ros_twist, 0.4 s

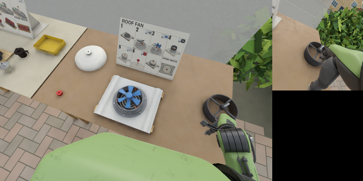R 331 -288 155, 0 1 -100, 86 -51 0, 52, tips 15 1 124, 15 94 126, 6 44 74, -10 40 66. Base. Camera 111 17 767, 44 12 -89, 26 -96 0

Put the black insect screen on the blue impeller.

twist: {linear: {x: 0.101, y: -0.069, z: -0.004}, angular: {x: 0.00, y: -0.01, z: -0.43}}
gripper: {position: 0.033}
thumb: {thumb_x: 0.000, thumb_y: 0.024, thumb_z: 0.000}
index: {index_x: 0.000, index_y: -0.034, index_z: 0.000}
middle: {middle_x: 0.000, middle_y: 0.000, middle_z: 0.000}
ring: {ring_x: 0.000, ring_y: 0.000, ring_z: 0.000}
cmd_vel: {linear: {x: 0.000, y: 0.000}, angular: {z: 0.000}}
